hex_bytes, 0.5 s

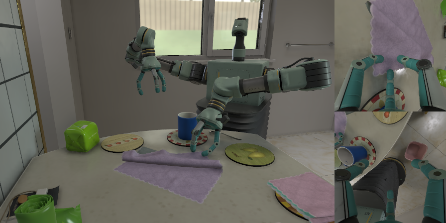R -61 223 1028, 14 97 -20, -29 23 93, 105, tips 0 -61 147, 53 30 146, -52 30 147. L 101 365 726, -43 79 -44, -55 -62 -56, 36, tips 0 26 147, 22 -13 147, -23 -13 147. Camera 393, 0 30 95, 100 1 0

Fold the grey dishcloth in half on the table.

8008008008008008004258008008008008008008008008008027F2817800800800C4C8007D98007EE80780D82080F807
